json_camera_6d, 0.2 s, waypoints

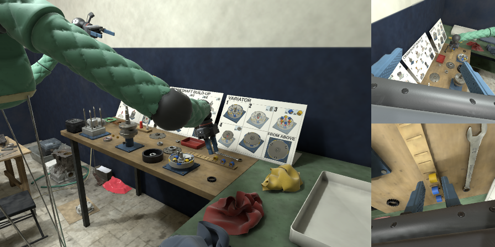R 132 130 1182, 27 96 6, 67 -23 71, 32. L -482 -542 1513, 90 37 -22, -37 41 -83, 110. Base. Camera 534, -1 -95 -30
{"right": {"position": [0.132, 0.130, 1.182], "rotation": [-0.694, 0.153, 0.704, 0.668, -0.230, 0.708], "gripper": 0.032}, "left": {"position": [-0.482, -0.542, 1.513], "rotation": [0.221, -0.834, -0.505, -0.373, 0.406, -0.834], "gripper": 0.110}, "base": [0.000, 0.000, 0.000]}

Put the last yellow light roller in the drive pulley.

{"right": {"position": [0.137, 0.146, 1.183], "rotation": [-0.691, 0.154, 0.706, 0.670, -0.230, 0.706], "gripper": 0.032}, "left": {"position": [-0.482, -0.542, 1.513], "rotation": [0.221, -0.834, -0.505, -0.373, 0.407, -0.834], "gripper": 0.110}, "base": [0.000, 0.000, 0.000]}
